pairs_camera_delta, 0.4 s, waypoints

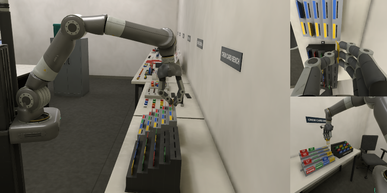R 130 16 1214, 14 96 24, 99 -12 -11, 0, tips 0 -12 176, 30 9 178, 0 9 177, -30 9 178. Base. Camera 567, 2 -97 -26

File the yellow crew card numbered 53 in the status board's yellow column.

position x=+10 y=+1 z=+53 rotation rx=+0.2 ry=-0.1 rz=-0.1 grip=+1 thumb thumb_x=+0 thumb_y=+10 thumb_z=-4 index index_x=+0 index_y=-6 index_z=-2 middle middle_x=+0 middle_y=-4 middle_z=-2 ring ring_x=+0 ring_y=-5 ring_z=-2 | base forward=+0 left=+0 turn_left=+0.0
